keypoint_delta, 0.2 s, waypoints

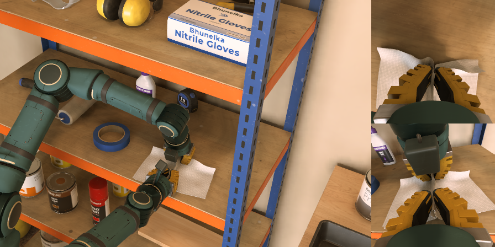R -5 1014 1025, 37 26 89, 92 0 -39, 2. L 29 1017 1103, 13 94 31, 92 0 -39, 2. Camera 2006, 3 63 78, 100 -4 0

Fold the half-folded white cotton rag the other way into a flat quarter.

R500500500496500501504500498 L500500500504500499496500502
